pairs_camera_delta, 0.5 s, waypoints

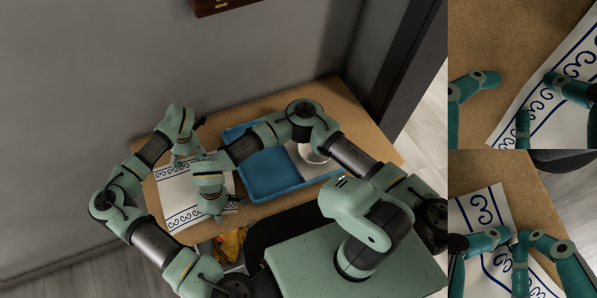R -24 193 1059, 6 57 82, -64 65 -40, 8, tips 0 -23 146, 6 0 147, -6 0 147. L -121 21 1174, 0 41 91, 99 15 -7, 53, tips 0 34 147, 31 -17 146, -30 -17 146. Base. Camera 1006, -5 -54 -84

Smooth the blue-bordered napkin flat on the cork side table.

R: position x=+0 y=+1 z=+1 grip=-6 thumb thumb_x=+0 thumb_y=+4 thumb_z=-1 index index_x=-8 index_y=-1 index_z=-3 middle middle_x=+7 middle_y=-1 middle_z=-3 | L: position x=-2 y=-17 z=-27 rotation rx=-0.1 ry=+0.0 rz=+0.1 grip=+8 thumb thumb_x=+0 thumb_y=+5 thumb_z=+0 index index_x=+1 index_y=-1 index_z=+0 middle middle_x=-3 middle_y=-3 middle_z=+1 | base forward=+0 left=+0 turn_left=+0.0
